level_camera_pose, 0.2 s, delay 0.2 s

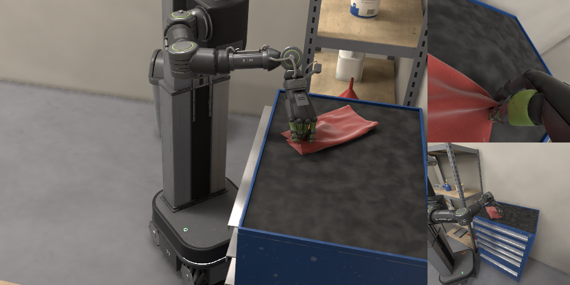R 276 968 1402, -2 100 5, 30 5 -95, 5, tips 18 46 113, 24 79 114, 7 56 117, -11 62 111, -29 89 95. Camera 1976, 1 58 81, 100 -2 0
R569742601498600505530505405005t500500500i500500500m500500500r500500500l500500500

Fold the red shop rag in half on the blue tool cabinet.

R571741597497600508539509409000t500512495m499491496
